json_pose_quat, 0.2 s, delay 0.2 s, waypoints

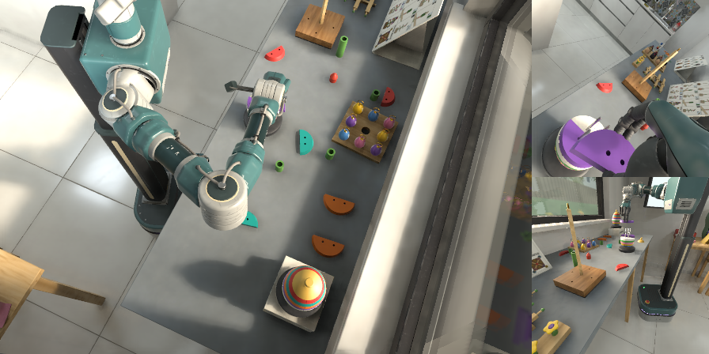R 395 26 1023, 1 5 -100, 16 99 5, 47, tips 15 15 124, 23 78 125, 6 78 125, -10 43 56, -22 42 51. Base. Camera 384 -653 2061, 1 38 -93, 100 5 4
{"arm": {"position": [0.395, 0.026, 1.023], "rotation": [0.004, 0.078, 0.997, 0.027], "gripper": 0.047, "thumb": [0.015, 0.015, 0.124], "index": [0.023, 0.078, 0.125], "middle": [0.006, 0.078, 0.125], "ring": [-0.010, 0.043, 0.056], "little": [-0.022, 0.042, 0.051]}, "base": [0.000, 0.000, 0.000]}

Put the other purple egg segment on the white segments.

{"arm": {"position": [0.390, 0.096, 1.014], "rotation": [0.007, 0.136, 0.990, 0.031], "gripper": 0.034, "thumb": [0.016, 0.029, 0.122], "index": [0.023, 0.070, 0.124], "middle": [0.007, 0.070, 0.123], "ring": [-0.010, 0.044, 0.055], "little": [-0.021, 0.042, 0.051]}, "base": [0.000, 0.000, 0.001]}
